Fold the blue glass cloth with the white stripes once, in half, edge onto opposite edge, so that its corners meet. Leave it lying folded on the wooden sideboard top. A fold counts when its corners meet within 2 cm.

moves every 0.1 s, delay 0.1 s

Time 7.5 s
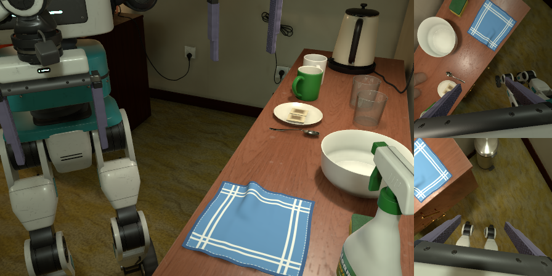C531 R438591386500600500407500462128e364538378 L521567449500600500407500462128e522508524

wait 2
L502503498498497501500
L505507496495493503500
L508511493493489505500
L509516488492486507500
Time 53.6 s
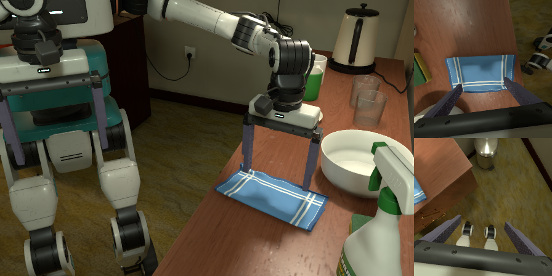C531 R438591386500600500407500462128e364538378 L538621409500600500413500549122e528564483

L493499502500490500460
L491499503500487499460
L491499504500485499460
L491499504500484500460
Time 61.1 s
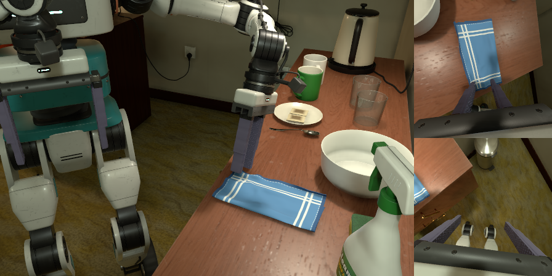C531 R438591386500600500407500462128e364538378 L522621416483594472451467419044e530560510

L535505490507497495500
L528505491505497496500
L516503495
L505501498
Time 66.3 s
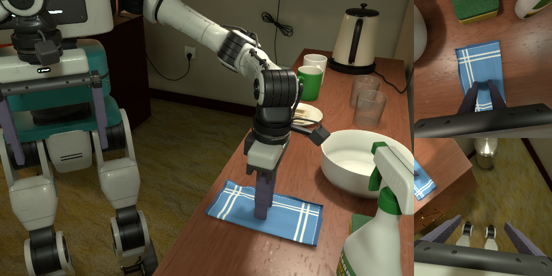C531 R437591386500600500407500462128e364538378 L529629390500600501461501408030e520569465

L494502481499496500500
L495502483500497500500
L495502485500497500500
L496502489
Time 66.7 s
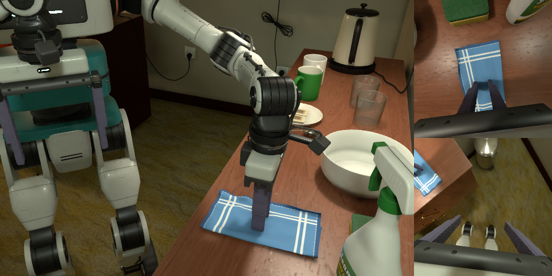C531 R437591386500600500407500462128e364538378 L527629383500600501466501406030e515568457

L497501492499499500500
L498496496
L499490498
L500482499
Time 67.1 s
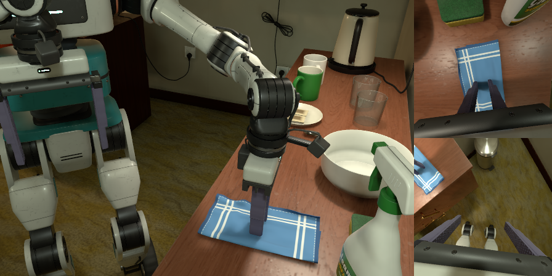C531 R438591386500600500407500462128e364538378 L526628380500600500467500405030e514568454

L500478500
L500486500
hold
L500500500
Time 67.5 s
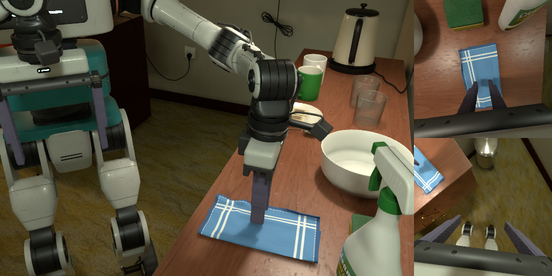C531 R438591386500600500407500462128e364538378 L526621380500600500467500405030e514565454

hold
R502500500500499500460 L501499500500500499500
R513503502498497498460 L506497501499500496500
R525506505495494495460 L513494503498500494500
R535509507493492493460 L519493505497499492500
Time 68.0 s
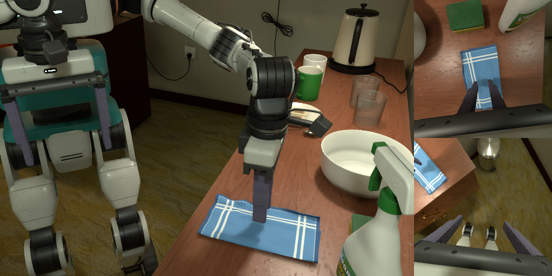C531 R443592387504600497409502458098e368538379 L529619381505600498467500405030e516565455

R541510508493490491460 L522492506496500490500
R544511509492489490460 L524493506496500489500e512497516
R545511509491488490460 L526495506497500489500
R545511509491488490460 L526496506497500489500
